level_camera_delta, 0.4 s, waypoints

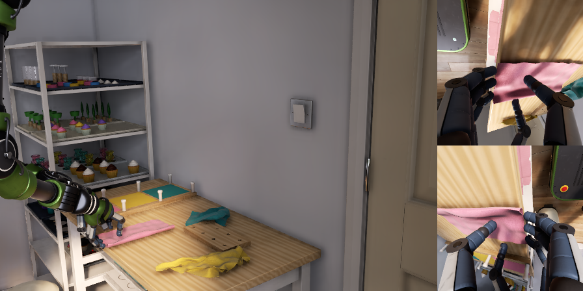R -365 574 1294, 13 91 41, -83 32 -45, 45, tips 0 -32 145, 12 31 147, -12 31 147. L -408 576 1354, 43 90 1, 67 -32 67, 45, tips 0 32 145, 12 -30 146, -12 -31 147. Base. Camera 1383, -1 21 98, 100 3 0

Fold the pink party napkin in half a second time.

R500512500500500499499t500500500m500500500 L501512500501499500501t500501500i500500500m500500500 B500500500
